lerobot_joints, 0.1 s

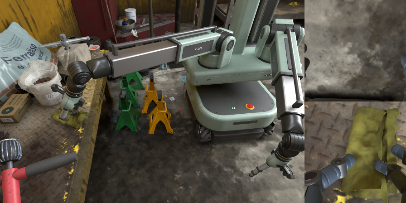R joints 59 97 269 -19 -74 140, 381 -879 489, -7 -50 -87, -96 28 -8, 38, tips 0 -9 146, 12 57 147, -12 35 146. L joints -20 72 157 0 -72 110, 566 -18 196, 0 0 -100, 0 -100 0, 126, tips 0 75 145, 12 -74 147, -12 -74 147. Torso joints 106. Camera 916 -546 1024, -73 3 -68, 8 100 -4
{"right_j1.pos": 59.2, "right_j2.pos": 97.1, "right_j3.pos": 268.9, "right_j4.pos": -19.4, "right_j5.pos": -73.8, "right_j6.pos": 139.5, "right_grip.pos": 30, "right_thumb_x.pos": 0.0, "right_thumb_y.pos": -9.1, "right_thumb_z.pos": 145.5, "right_index_x.pos": 11.5, "right_index_y.pos": 57.2, "right_index_z.pos": 146.7, "right_middle_x.pos": -11.5, "right_middle_y.pos": 34.6, "right_middle_z.pos": 146.5, "left_j1.pos": -20.0, "left_j2.pos": 72.3, "left_j3.pos": 156.8, "left_j4.pos": 0.0, "left_j5.pos": -72.3, "left_j6.pos": 110.0, "left_grip.pos": 100, "left_thumb_x.pos": 0.0, "left_thumb_y.pos": 75.2, "left_thumb_z.pos": 145.4, "left_index_x.pos": 11.5, "left_index_y.pos": -74.1, "left_index_z.pos": 146.5, "left_middle_x.pos": -11.5, "left_middle_y.pos": -74.1, "left_middle_z.pos": 146.5, "t1.pos": 106.0}

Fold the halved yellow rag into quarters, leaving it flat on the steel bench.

{"right_j1.pos": 58.7, "right_j2.pos": 96.9, "right_j3.pos": 261.3, "right_j4.pos": -19.6, "right_j5.pos": -73.8, "right_j6.pos": 140.1, "right_grip.pos": 30, "right_thumb_x.pos": 0.0, "right_thumb_y.pos": -9.3, "right_thumb_z.pos": 145.6, "right_index_x.pos": 11.5, "right_index_y.pos": 57.6, "right_index_z.pos": 146.6, "right_middle_x.pos": -11.5, "right_middle_y.pos": 34.7, "right_middle_z.pos": 146.5, "left_j1.pos": -20.0, "left_j2.pos": 72.3, "left_j3.pos": 156.8, "left_j4.pos": 0.0, "left_j5.pos": -72.3, "left_j6.pos": 110.0, "left_grip.pos": 100, "left_thumb_x.pos": 0.0, "left_thumb_y.pos": 75.2, "left_thumb_z.pos": 145.4, "left_index_x.pos": 11.5, "left_index_y.pos": -74.1, "left_index_z.pos": 146.5, "left_middle_x.pos": -11.5, "left_middle_y.pos": -74.1, "left_middle_z.pos": 146.5, "t1.pos": 106.0}
